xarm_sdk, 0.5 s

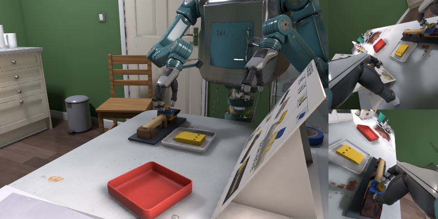R 491 -48 817, 0 1 -100, 100 1 0, 44, tips 15 18 124, 21 77 126, 4 77 125. L 388 232 891, 0 0 -100, -100 0 0, 96, tips 15 12 123, 21 -106 124, 4 -106 125. Base. Camera 1188 586 1098, -70 -65 -30, -68 73 -2
right.set_servo_cartesian([491.5, -47.8, 816.9, 180.0, -0.6, 90.5])
right.set_gripper_position(394)
right.move_thumb(15.2, 17.5, 123.9)
right.move_index(21.4, 77.0, 125.6)
right.move_middle(4.0, 77.0, 125.4)
left.set_servo_cartesian([388.4, 232.0, 891.4, 180.0, 0.0, -90.0])
left.set_gripper_position(850)
left.move_thumb(15.1, 12.0, 123.1)
left.move_index(21.2, -105.7, 124.2)
left.move_middle(4.1, -106.2, 125.3)
base.move(0.0, 0.0, 0.0)

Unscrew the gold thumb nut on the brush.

right.set_servo_cartesian([492.4, -45.9, 815.7, 180.2, -0.1, 53.5])
right.set_gripper_position(396)
right.move_thumb(15.3, 17.3, 123.9)
right.move_index(21.3, 77.3, 125.5)
right.move_middle(4.1, 77.1, 125.4)
left.set_servo_cartesian([388.3, 232.1, 891.4, 180.0, 0.0, -90.0])
